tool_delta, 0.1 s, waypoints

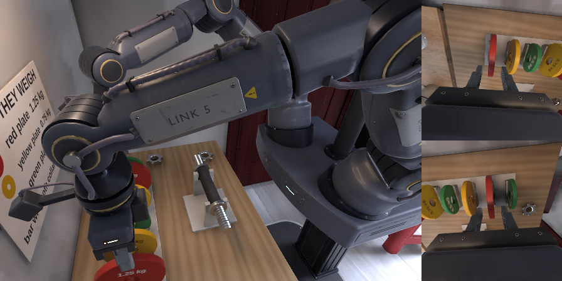R -204 368 456, 1 100 1, -30 0 95, 40. L -124 363 212, 1 100 0, -30 0 95, 40. Base. Camera 521, 2 57 82, 100 -4 0

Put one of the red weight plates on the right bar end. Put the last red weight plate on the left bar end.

R505498535500501500500 L507499538500501500500 B500500500
